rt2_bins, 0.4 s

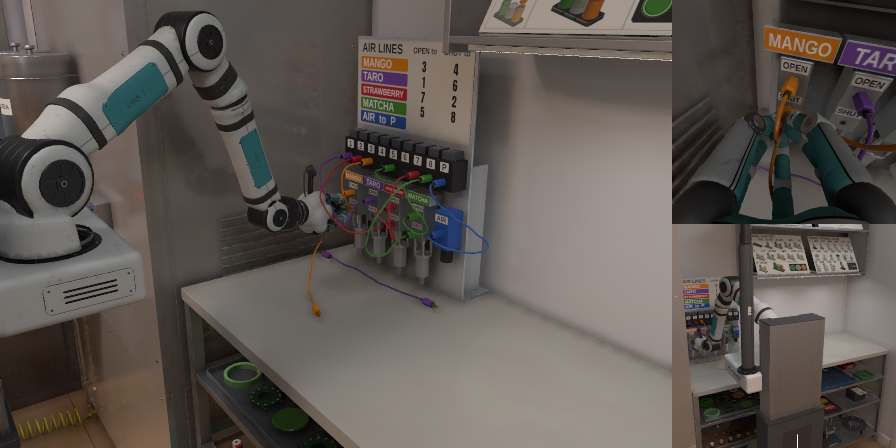R 760 219 145, 95 23 -21, 1 -69 -72, 4, tips 0 -12 148, 8 -3 146, 5 8 146, -8 6 148, -10 -4 150. Base. Camera -90 -938 594, 55 77 -32, 81 -59 0

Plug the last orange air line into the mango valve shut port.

0 131 128 128 128 128 128 255 128 129 127 123 132 124 128 128 128 128 128 128 128 128 128 128 128 128
